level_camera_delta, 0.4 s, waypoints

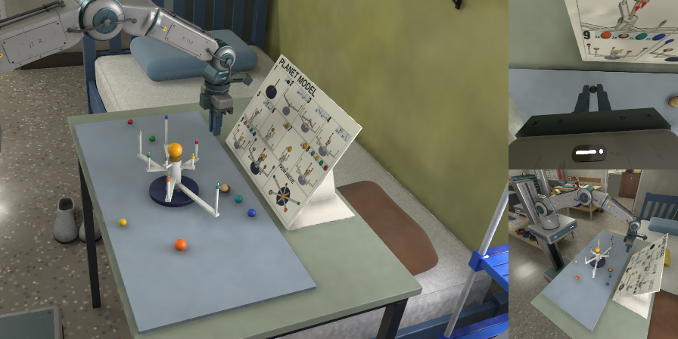R -39 800 1385, 0 100 0, 50 0 -87, 13. Base. Camera 865, 5 56 83, 100 -9 0

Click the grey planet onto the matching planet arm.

R446425364499476501487 B500500500
